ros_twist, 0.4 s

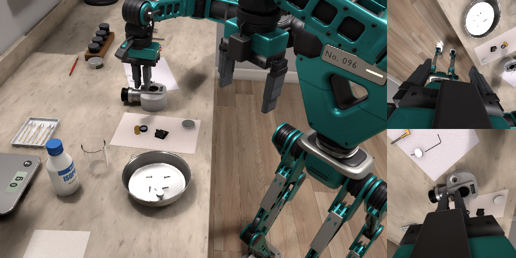R 372 -446 66, 0 0 -100, -60 80 0, 18. L 406 -48 258, 0 0 -100, 0 -100 0, 94. Camera 830 276 595, -52 -57 -63, -75 66 3

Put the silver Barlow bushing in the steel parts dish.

right_twist: {linear: {x: 0.000, y: 0.001, z: 0.000}, angular: {x: 0.00, y: -0.01, z: -2.02}}
right_gripper: {position: 0.018}
left_twist: {linear: {x: 0.000, y: 0.000, z: 0.000}, angular: {x: 0.00, y: 0.00, z: 0.00}}
left_gripper: {position: 0.094}
